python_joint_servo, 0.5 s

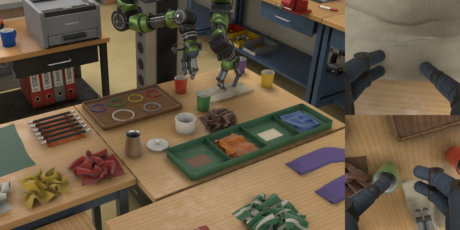R joints -21 -20 130 -20 -75 -149, 375 -146 163, 0 0 -100, -98 18 0, 30, tips 0 -24 145, 12 22 147, -12 22 147. L joints -37 -4 95 -34 -113 -61, 364 79 43, 0 0 -100, 1 100 0, 45, tips 0 32 145, 12 -31 147, -12 -31 147. Torso joints 732. Base. Camera 1860 -1159 1003, -73 46 -50, 52 85 1
right.servo_j([-0.370, -0.355, 2.262, -0.356, -1.301, -2.601])
right.gripper.move(0.030)
right.move_thumb(0.000, -0.024, 0.145)
right.move_index(0.012, 0.022, 0.147)
right.move_middle(-0.012, 0.022, 0.147)
left.servo_j([-0.646, -0.074, 1.665, -0.602, -1.980, -1.066])
left.gripper.move(0.045)
left.move_thumb(0.000, 0.032, 0.145)
left.move_index(0.012, -0.031, 0.147)
left.move_middle(-0.012, -0.031, 0.147)
torso.move(0.732)
base.move(0.000, 0.000, 0.000)

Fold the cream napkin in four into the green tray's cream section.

right.servo_j([-0.372, -0.349, 2.277, -0.355, -1.320, -2.608])
right.move_thumb(0.000, -0.025, 0.145)
right.move_index(0.012, 0.023, 0.147)
right.move_middle(-0.012, 0.023, 0.147)
left.servo_j([-0.647, -0.075, 1.684, -0.606, -1.995, -1.076])
left.gripper.move(0.046)
left.move_index(0.012, -0.031, 0.146)
torso.move(0.703)
base.move(0.000, 0.000, 0.001)
